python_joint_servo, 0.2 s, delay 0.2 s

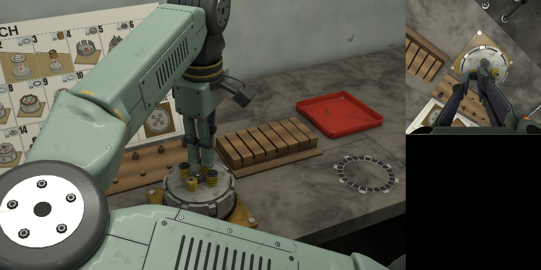R joints -60 104 72 112 70 100 93, 651 7 117, 0 -1 -100, -51 86 -1, 16. Torso joints 571. Base. Camera 167 286 538, 71 -41 -57, -51 -86 -3
arm.servo_j([-1.047, 1.816, 1.264, 1.963, 1.219, 1.745, 1.625])
arm.gripper.move(0.016)
torso.move(0.571)
base.move(0.000, 0.000, 0.000)

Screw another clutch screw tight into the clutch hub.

arm.servo_j([-1.058, 1.870, 1.291, 1.949, 1.180, 1.708, 1.269])
